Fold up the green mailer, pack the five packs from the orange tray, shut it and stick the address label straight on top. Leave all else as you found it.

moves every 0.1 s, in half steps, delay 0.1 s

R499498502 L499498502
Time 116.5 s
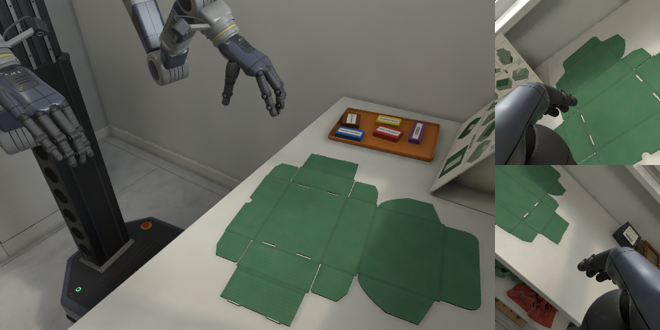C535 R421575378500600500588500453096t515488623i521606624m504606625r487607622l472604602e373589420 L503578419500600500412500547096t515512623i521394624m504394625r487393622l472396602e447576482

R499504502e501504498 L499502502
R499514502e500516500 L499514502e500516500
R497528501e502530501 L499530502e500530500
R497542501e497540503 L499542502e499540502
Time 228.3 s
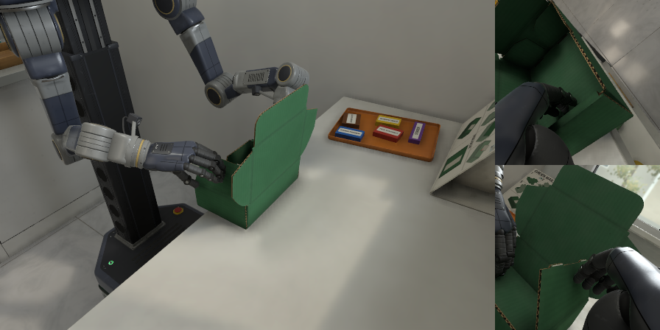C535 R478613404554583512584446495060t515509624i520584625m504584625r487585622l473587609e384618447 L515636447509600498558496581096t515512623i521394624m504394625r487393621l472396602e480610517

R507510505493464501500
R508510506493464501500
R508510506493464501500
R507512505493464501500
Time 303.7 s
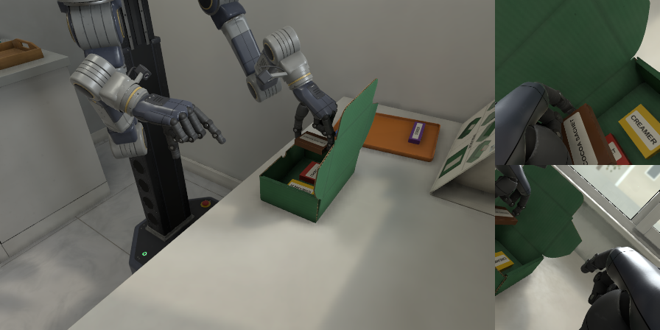C535 R475592402541591488587458475072t515488623i515606623m506544574r490540566l478539560e418618455 L538610427500600500422500563050t515498624i515410625m506454562r489457556l478458551e512602507

L472570460498490499500
L485584485
L496580498
L500558504
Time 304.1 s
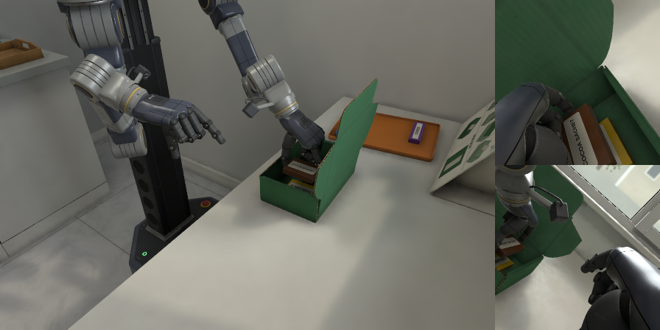C535 R475592402541591488587458475072t515488623i515606623m506544574r490540566l478539560e418618455 L533626419500600500418500558050t515498624i515410625m506454562r489457556l478458551e507605508

L500534504
hold
L499502502
hold
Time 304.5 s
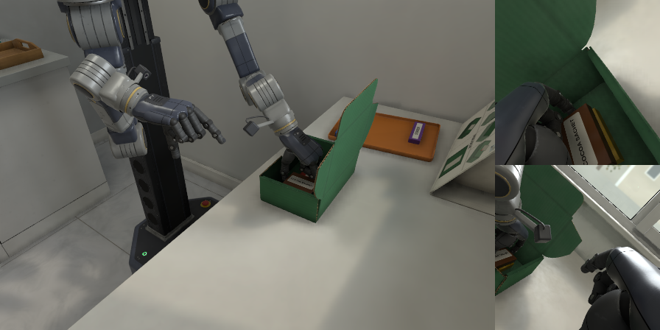C535 R475592402541591488587458475072t515488623i515606623m506544574r490540566l478539560e418618455 L533632420500600500418500558050t515498624i515410625m506454562r489457556l478458551e506606510

hold
hold
hold
L500498504
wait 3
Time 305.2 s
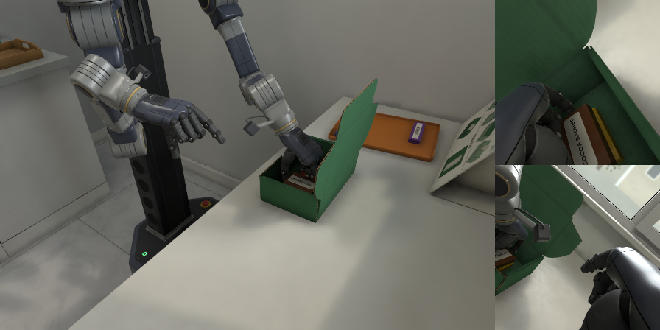C535 R475592402541591488587458475072t515488623i515606623m506544574r490540566l478539560e418618455 L533632420500600500418500558051t515498624i515410625m506454562r489457556l478458551e506606510

Lt500485500i501515500
Lt500494500i500506500
Lt500501500i500499500
Lt500502500i500498500
Lt500503500i500497500
Lt500504500i500496500
Lt500504500i500496500m500501504r500502504l500501503
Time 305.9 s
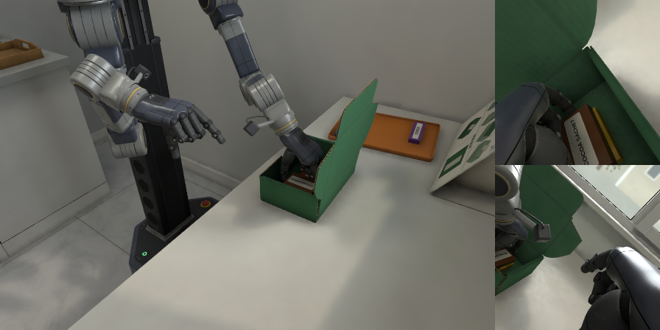C535 R475592402541591488587458475072t515488623i515606623m506544574r490540566l478539560e418618455 L533632420500600500418500558056t515501624i515406625m506454562r489457556l478458551e506606510

Lt500502500m500501506
Lr500502507l501502506
Lm500500506r500500504l501501503
Lm500500505r500500504l500500503
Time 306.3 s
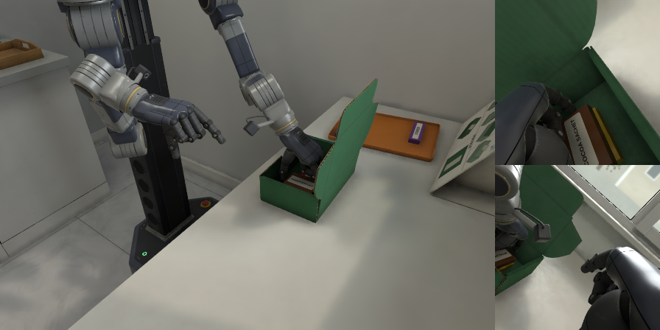C535 R475592402541591488587458475072t515488623i515606623m506544574r490540566l478539560e418618455 L533632420500600500418500558059t515504624i515403625m506456568r490459561l478460555e506606510

Lm500501505l500500502
Lr500500502
Lr500500502
Lm500500501l501500501
Lr500501501
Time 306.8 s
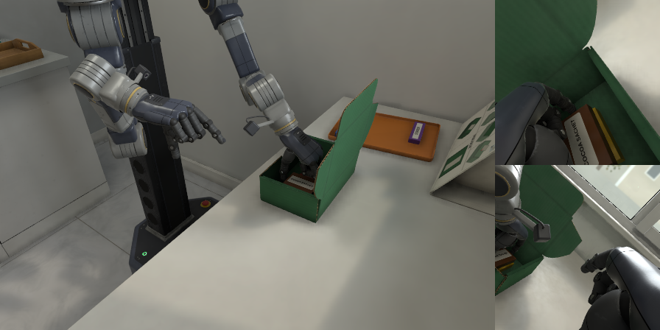C535 R475592402541591488587458475072t515488623i515606623m506544574r490540566l478539560e418618455 L533632420500600500418500558059t515503624i515403625m506456574r490460566l478461559e506606510

hold
Lr500501501l500501501
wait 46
L498452499t500494500i500506500
L502406501
L512398518500508500500t500494500i500506500
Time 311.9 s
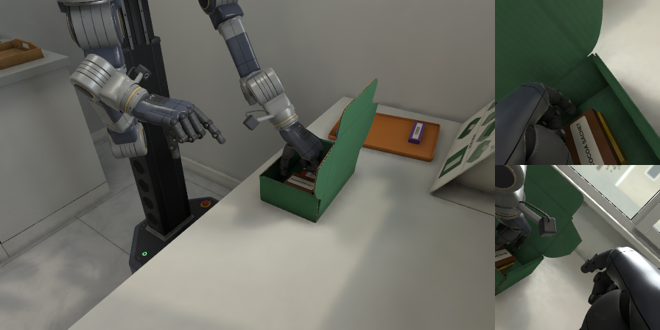C535 R475592402541591488587458475072t515488623i515606623m506544574r490540566l478539560e418618455 L533622419500600499418500558052t515499624i515408625m506456574r490460566l478461560e508604507

L525420543502516501500t500494500i500505500
L542452570500524500500i501505500
L553480590500532500500t500490500i501510500m500500498r500500498l501499498
L558494599500536500500t500499500i500501500m499500500r501500500l501500500
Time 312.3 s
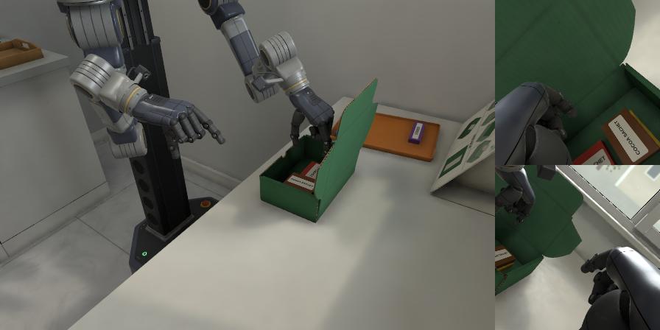C535 R475592402541591488587458475072t515488623i515606623m506544574r490540566l478539560e418618455 L541611433500600500430500571042t515493624i515415625m506456574r490460566l478461559e512606514

L558494599500536500500m500500501
L556494598502536501500m500500501r500500501
L554494597502536501500
L553494594500536500500e515502546
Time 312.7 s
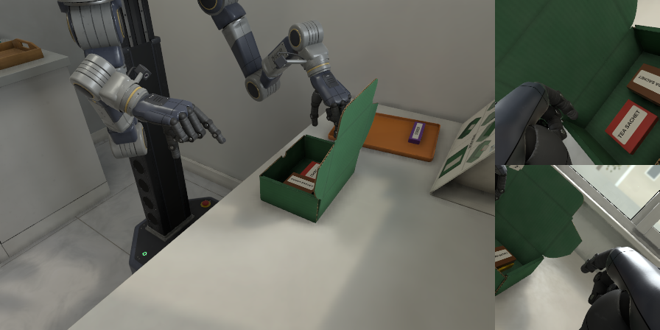C535 R475592402541591488587458475072t515488623i515606623m506544574r490540566l478539560e418618455 L554610454500600500452500587043t515493624i515414625m506456574r490460566l479461559e512609527

L552496587500536500500
L549500573500538500500
L546504561500538500500
L542508550502538501500
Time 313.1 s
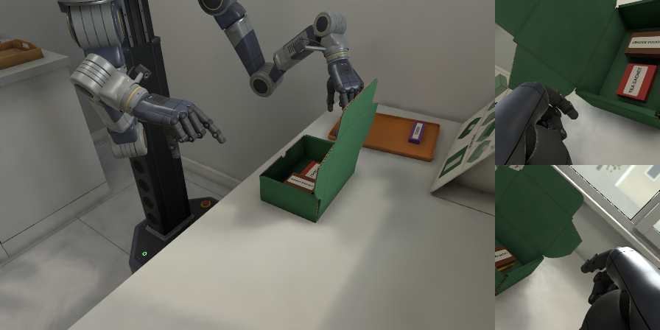C535 R475592402541591488587458475072t515488623i515606623m506544574r490540566l478539560e418618455 L564610469500600499474501597043t515493624i515414625m506456574r490460566l479461560e516609533

L536508544503538499500
L534510538501538498500
L533512534500538500500
L531512529500538500500
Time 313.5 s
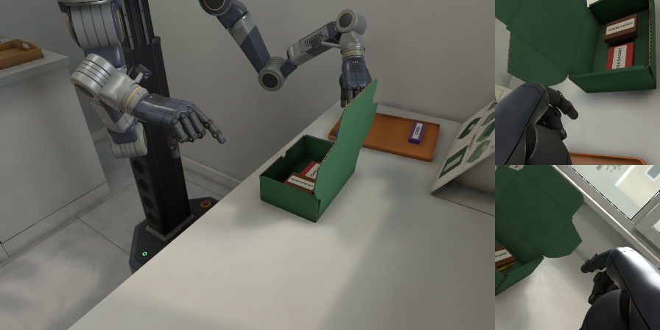C535 R475592402541591488587458475072t515488623i515606623m506544574r490540566l478539560e418618455 L573612479500600500507500600043t515493624i515414625m506456574r490460566l479461560e524604536

L529512528500536500500
L530512526500536500500
L532512527500538500500
L530512526500538500500
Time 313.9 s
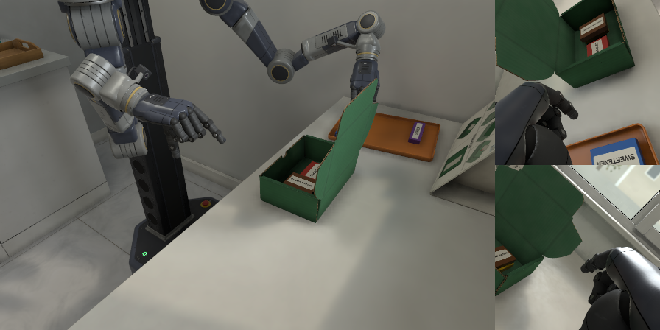C535 R475592402541591488587458475072t515488623i515606623m506544574r490540566l478539560e418618455 L580615484499600500534500594043t515493624i515414625m506456574r490460566l479461560e532597537

L527512523500534500500
L515506515501522498500
L504500506
hold
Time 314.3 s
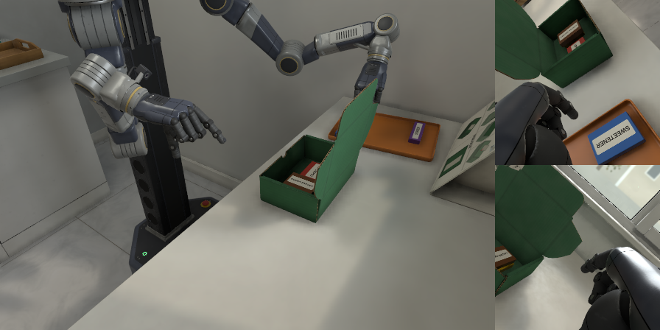C535 R475592402541591488587458475072t515488623i515606623m506544574r490540566l478539560e418618455 L584617487500600500550500587043t515493624i515414625m506456574r490460566l479461560e536592538

L498498499500500500500
hold
hold
hold
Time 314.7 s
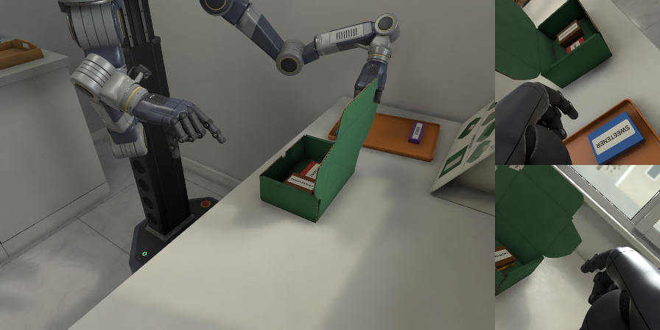C535 R475592402541591488587458475072t515488623i515606623m506544574r490540566l478539560e418618455 L584617487500600500550500587043t515493624i515414625m506456574r490460566l479461560e537592538

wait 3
L496500498
hold
hold
L499498502
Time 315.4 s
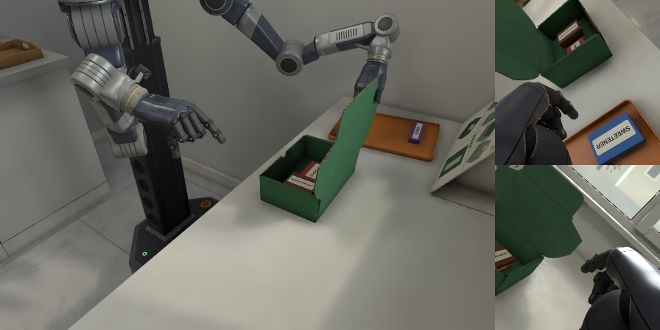C535 R475592402541591488587458475072t515488623i515606623m506544574r490540566l478539560e418618455 L584617487500600500550500587043t515493624i515414625m506456574r490460566l479461560e536592537

hold
L494502498497500501500
L471522481489500506500
L450542464480500511500
L450556464480500511500
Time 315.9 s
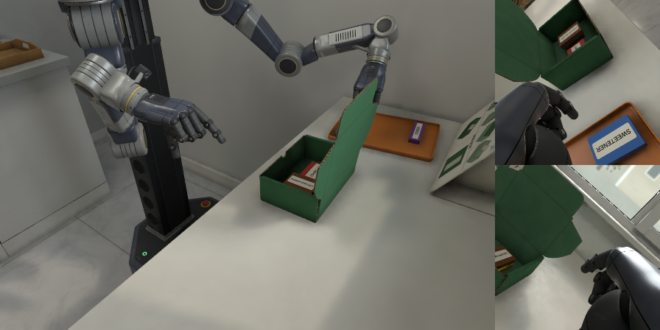C535 R475592402541591488587458475072t515488623i515606623m506544574r490540566l478539560e418618455 L580621484496600495550506587043t515493624i515414625m506456574r490460566l479461560e532597537

L462558473483500508500
L479544487
L494528499
L502512510
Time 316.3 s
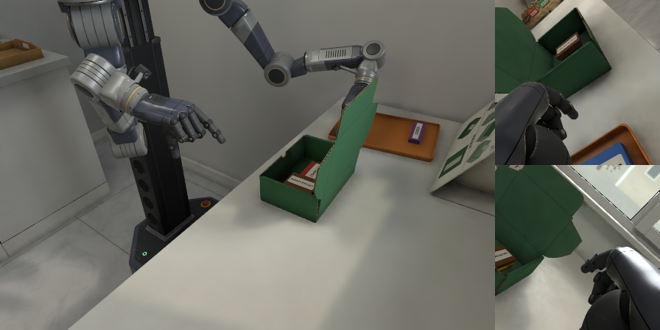C535 R475592402541591488587458475072t515488623i515606623m506544574r490540566l478539560e418618455 L574631479492599485549517585043t515493624i515414625m506456574r490460566l479461560e527601536

L507512518
L511512524
L511508526t500506500
L509494525503498499500t499511500
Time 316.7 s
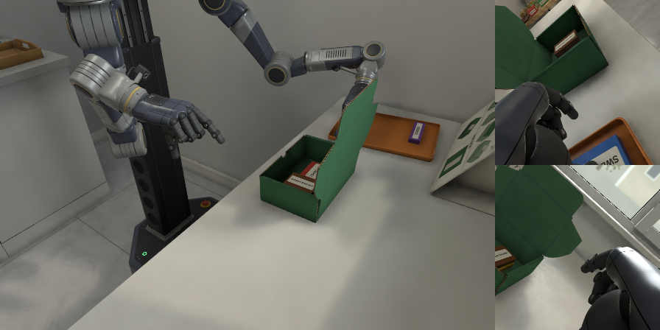C535 R475592402541591488587458475072t515488623i515606623m506544574r490540566l478539560e418618455 L575631482492599486549516585035t516485624i515414625m506456574r490460566l479461560e528601538

L511478526508500497500t499512500
L516476533517500490500t500507500
L521484537523500486500t500500501
L515492526517500492500t500498500
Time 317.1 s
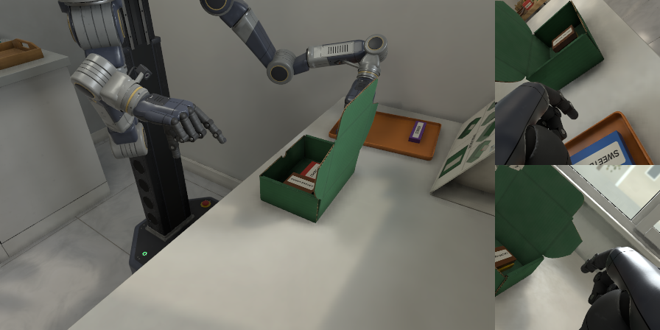C535 R475592402541591488587458475072t515488623i515606623m506544574r490540566l478539560e418618454 L579628489497600495549506587047t515496624i515414625m506456574r490460566l479461560e530599540

Lt500497500
L499498502503500499500
hold
hold
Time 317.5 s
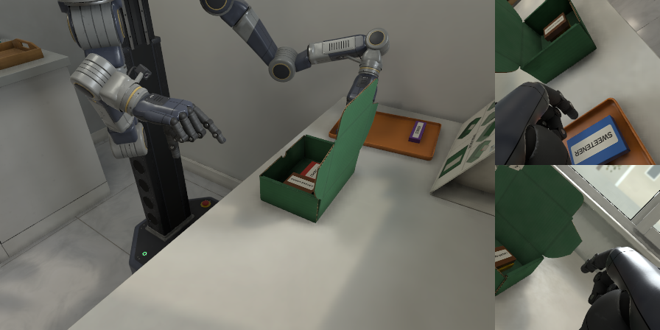C535 R475592402541591488587458475072t515488623i515606623m506544574r490540566l478539560e418618455 L581628491500600500549500587044t515494624i515414625m506456574r490460566l479461560e531598540

hold
L497502501i500499500
L497520503500504500500t500501500i500498500
L497538503500506500500
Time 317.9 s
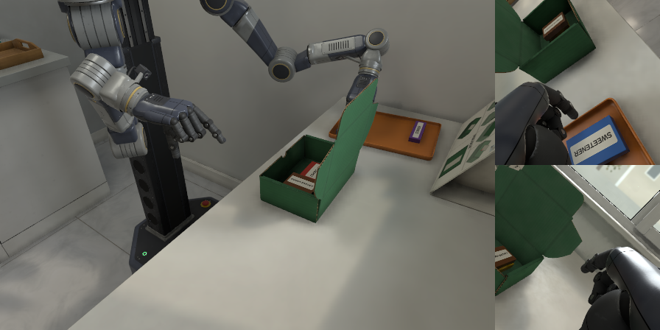C535 R475592402541591488587458475072t515488623i515606623m506544574r490540566l478539560e418618455 L580629491500600500551500586044t515493624i515413625m506456574r490460566l479461560e530599540

L497540501
L497530501
L497516501
hold
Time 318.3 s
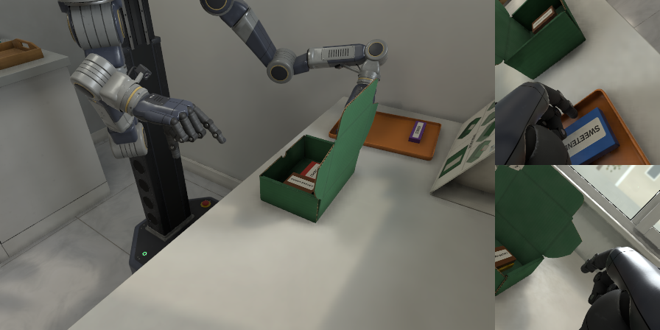C535 R475592402541591488587458475072t515488623i515606623m506544574r490540566l478539560e418618455 L580636491500600500552500586045t515494624i515412625m506456574r490460566l479461560e529600540

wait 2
Lt500495500i500506500
hold
Lt500495500
Lt500496500i500505500
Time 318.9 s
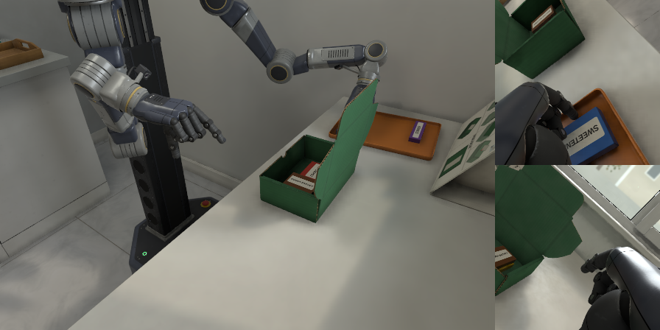C535 R475592402541591488587458475072t515488623i515606623m506544574r490540566l478539560e418618455 L580636491500600500552500586039t515490624i515417625m506456574r490460566l479461560e529600540

Lt500496500i500505500
Li500505500
Lt500496500i500505500
Lt500496500i500505500
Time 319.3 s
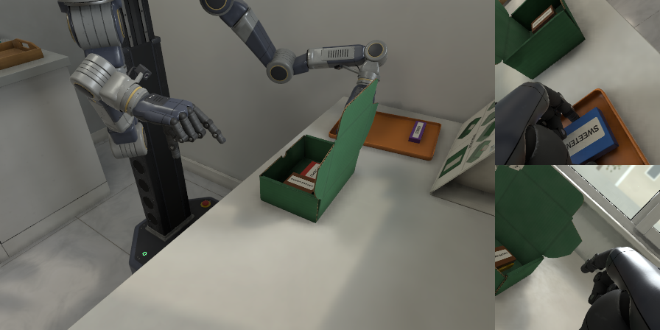C535 R475592402541591488587458475072t515488623i515606623m506544574r490540566l478539560e418618455 L580636491500600500552500586032t515486624i515421625m506456574r490460566l479461560e529600540

Lt500496500i500505500
Lt501499500i501502500
Lt501493499i501508499m500500498r500500498l500500499
Lt501487498i502514498m500500497r500500497l500500497
Lt501485498i502516498m500500497l501500497
Lt501484497i502517497m500500497r500500497
Lm500500497r500500497l501499497
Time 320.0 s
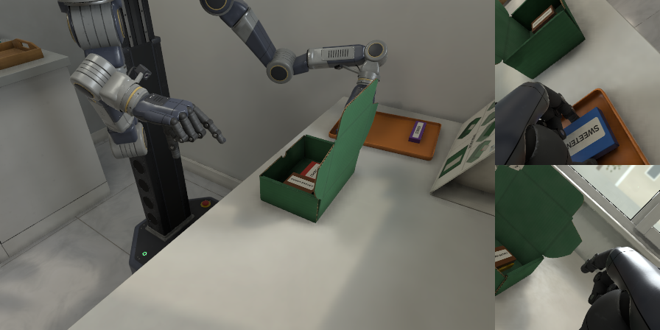C535 R475592402541591488587458475072t515488623i515606623m506544574r490540566l478539560e418618455 L580636491500600500552500586028t515483624i515424625m506456571r490460563l479461557e529600540

Lm500500497
Lm500500497r500500497
Lm500500497r500499497l500500498
hold
Lm500500497r500499497l500500498
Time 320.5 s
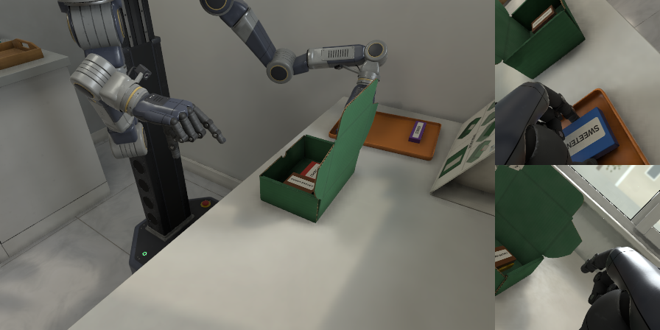C535 R475592402541591488587458475072t515488623i515606623m506544574r490540566l478539560e418618455 L580636491500600500552500586028t515483624i515424625m506456567r490460559l479460553e529600540

hold
hold
Lm500499498r500499499l500499499
hold
hold
Lr499499499l500499499
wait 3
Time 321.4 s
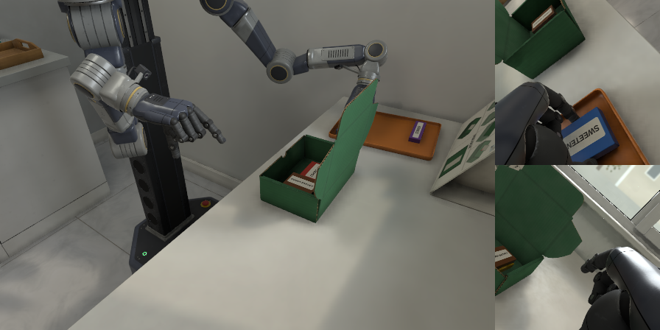C535 R475592402541591488587458475072t515488623i515606623m506544574r490540566l478539560e418618455 L580636491500600500552500586029t515483624i515424625m506455563r490458556l478458551e529600540

hold
L497456501
L496410498e520480504
L492388492e527472503
L483396484500502500500e530470506
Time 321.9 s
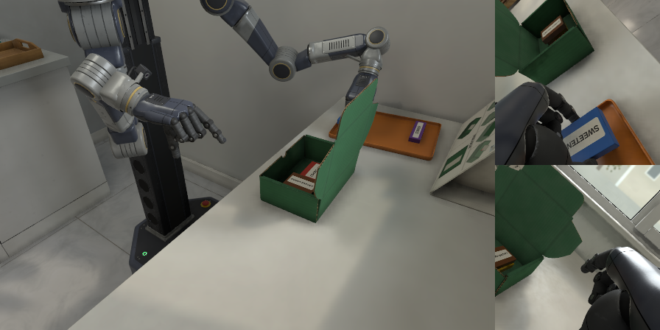C535 R475592402541591488587458475072t515488623i515606623m506544574r490540566l478539560e418618455 L580621491500600500552500586029t515483624i515424625m506455563r490458556l478458551e532596540

L465420459500504500500e526474511
L448446434500504500500e518480510
L438472421499504502500e513486501
L435488418499506502500e504494484
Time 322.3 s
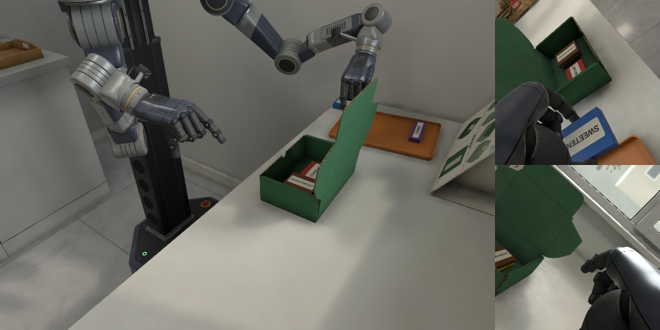C535 R475592402541591488587458475072t515488623i515606623m506544574r490540566l478539560e418618455 L570608478500600501554499584029t515483624i515424625m506455563r490458556l478458551e537592542

L437498412e497502466
L442502408498504499500
L444506407
L446506407
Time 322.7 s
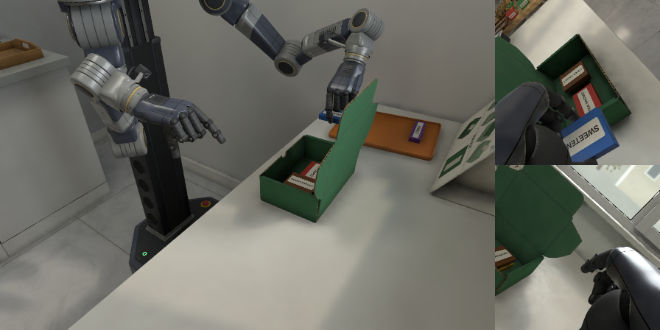C535 R475592402541591488587458475072t515488623i515606623m506544574r490540566l478539560e418618455 L557609459500600501557499582029t515483624i515424625m506455563r490458556l478458551e536592533

L448508408499502502500
L449512411
L458540430
L472568453
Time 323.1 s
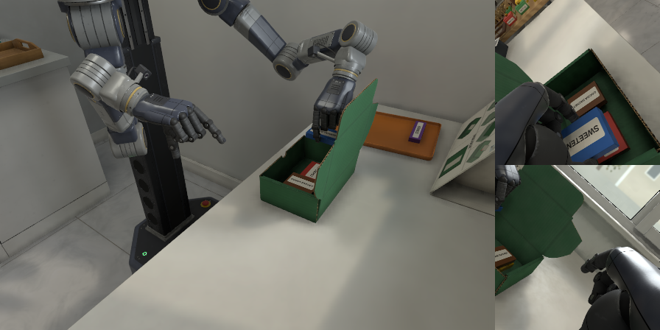C535 R475592402541591488587458475072t515488623i515606623m506544574r490540566l478539560e418618455 L547613440499600501558500582029t515483624i515424625m506455563r490458556l478458551e534591522

L485582478498500499500
L496580494
L500562500
L501540503
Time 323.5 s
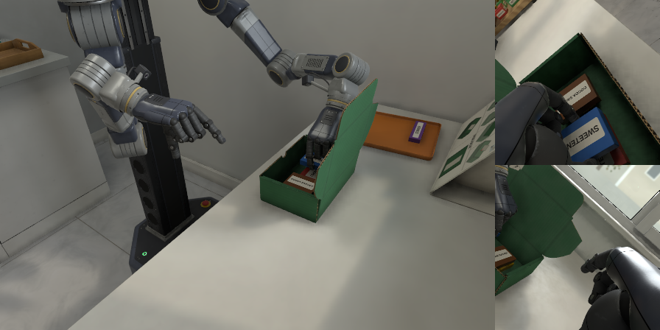C535 R475592402541591488587458475072t515488623i515606623m506544574r490540566l478539560e418618455 L545630437499600501558500582029t515483624i515424625m506455563r490458556l478458551e529596522

L499518502
L499504502
hold
hold
hold
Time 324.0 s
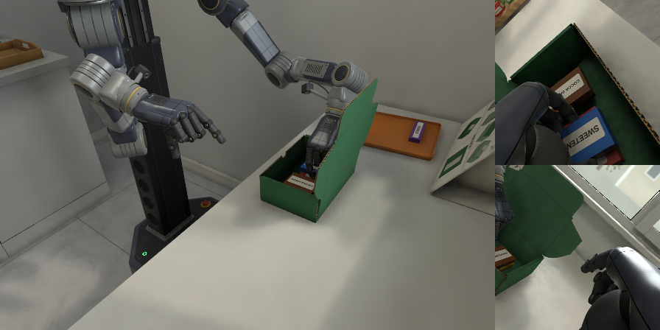C535 R475592402541591488587458475072t515488623i515606623m506544574r490540566l478539560e418618455 L545632437500600500558500582029t515483624i515424625m506455563r490458556l478458551e529597522

hold
L501500503
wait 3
Lt501487499i501513498r500499500
Lt500495500i500505500
Lt500501500i500499500r500501500
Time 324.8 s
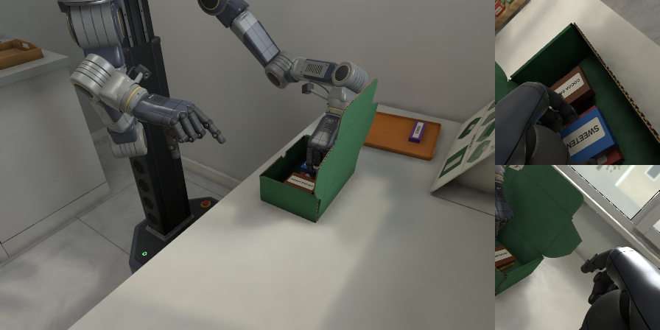C535 R475592402541591488587458475072t515488623i515606623m506544574r490540566l478539560e418618455 L545632437499600500558500582029t515484624i515424625m506455563r490457556l478458551e529597522

Lt500502500i500498500r500501500
Lt500503500i500497500
Lt500504500i500496500
Lt500505500i500494500m500501505r500501504l500500503
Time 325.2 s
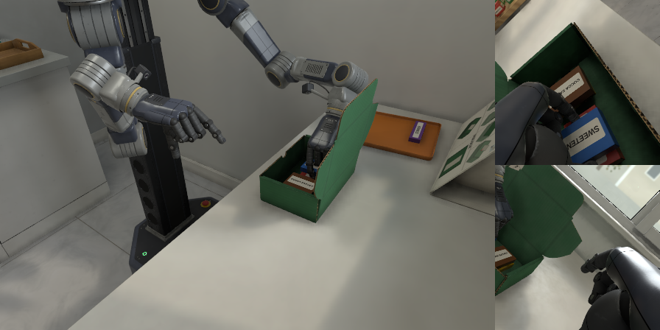C535 R475592402541591488587458475072t515488623i515606623m506544574r490540566l478539560e418618455 L545632437500600500558500582034t515487624i515421625m506455563r490458556l478458550e529597522

Lt500503500i500493500m500501506l500501503
Lm500500506r500501507l501502506
Li500496500m500500506l500501503
Li500501500m500500505r500500504l501502503
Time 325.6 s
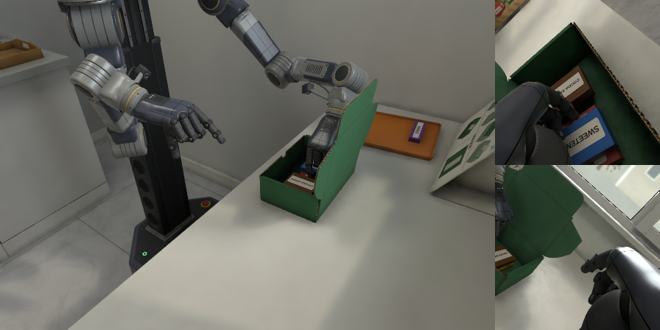C535 R475592402541591488587458475072t515488623i515606623m506544574r490540566l478539560e418618455 L545633437500600500558500582040t515490624i515414625m506456570r490460562l478460556e529597522

Lm500500504r500500502l501501503
Lm500500502r500500502l501501503
Lr500500502
hold
Ll500500501
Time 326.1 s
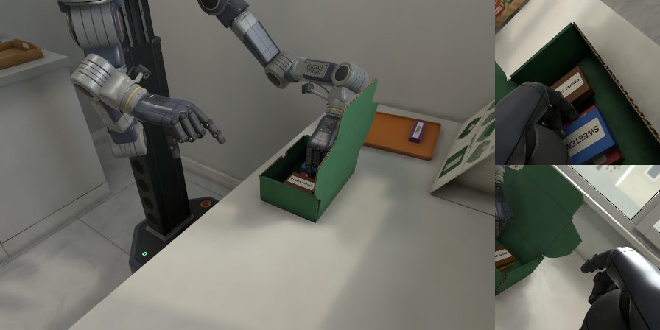C535 R475592402541591488587458475072t515488623i515606623m506544574r490540566l478539560e418618455 L545633437500600500558500582039t515490624i515416625m506456574r490460566l479461559e529597522

hold
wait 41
L499452502t500499500i500502500
L501408503t500497500i500503500
L508398517498490499500t500492500i500508500m500500499r500500498l500499498
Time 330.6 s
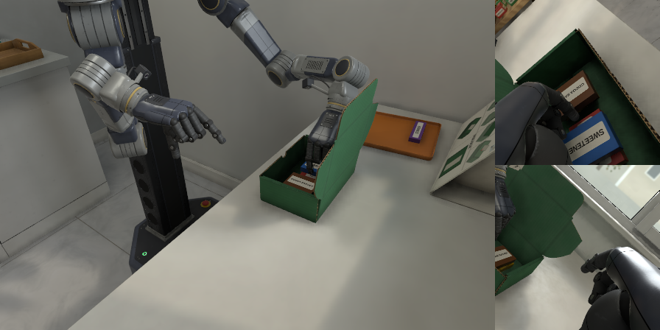C535 R475592402541591488587458475072t515488623i515606623m506544574r490540566l478539560e418618455 L546623437500600500558500582038t515489624i515417625m506456574r490460566l479461560e531594521

L514416534500480500500t500498500i500503500m500500501r500501500l500499500
L521446548500472500500t500501500i500499500r500500501
L528474557500466500500t500503500i500497500m500500501r500500501l500500501
L531492561502462501500
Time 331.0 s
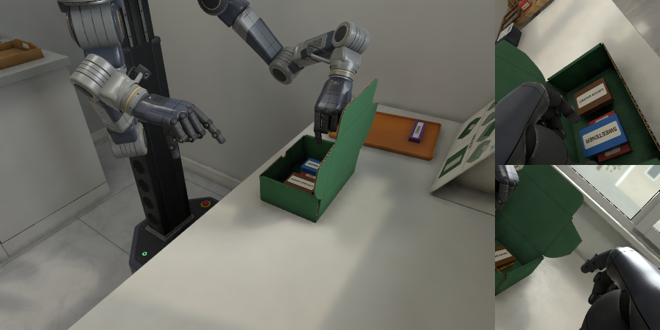C535 R475592402541591488587458475072t515488623i515606623m506544574r490540566l478539560e418618455 L550610446500600499540500592035t515487624i515419625m506456574r490460566l478460559e531596528

L531496561502462501500
L531494561500464500500
L534494562500464500500
L539496562500464500500
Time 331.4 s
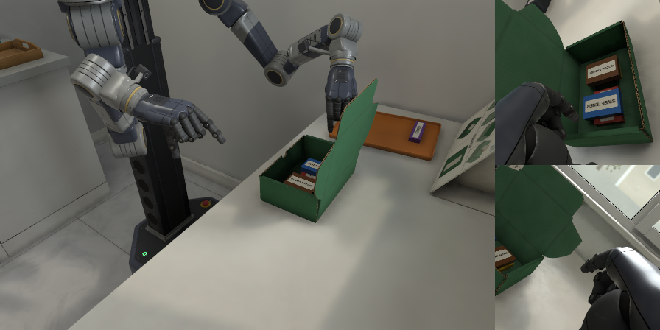C535 R475592402541591488587458475072t515488623i515606623m506544574r490540566l478539560e418618455 L558609459500600500513500599035t515488624i515419625m506456574r490460566l478461559e527601536

L542498559500464500500
L548498555502462501500e493506527
L556498552503462499500e501500524
L568502549501464498500
